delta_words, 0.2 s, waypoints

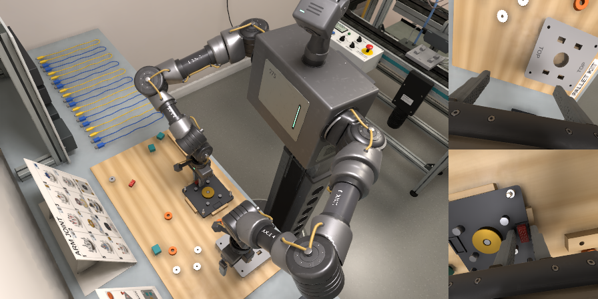R -22 1204 783, 0 100 0, -61 0 79, 26. L 113 1095 422, 0 100 0, 73 0 69, 110. Base. Camera 1250, 5 79 62, 100 -7 0

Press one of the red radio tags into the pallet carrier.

R down 1 close 1 L right 0 B500500501
